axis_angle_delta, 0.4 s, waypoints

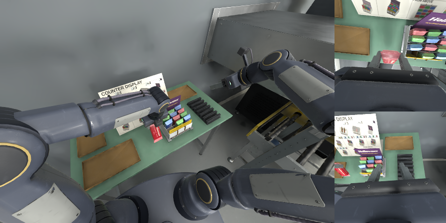R 414 -376 1216, 67 22 -71, 33 -94 1, 52. L 380 -44 1065, 26 9 -96, 27 -96 -2, 49. Base. Camera 47 -23 1534, 64 -18 -75, -27 -96 0

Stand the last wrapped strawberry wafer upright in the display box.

right position: -0.1 -0.1 0.0
left position: 0.4 -10.3 4.8; rotation: 0.09 -1.00 0.03 29.1; gripper: 3.9
base: 0.0 0.0 0.0
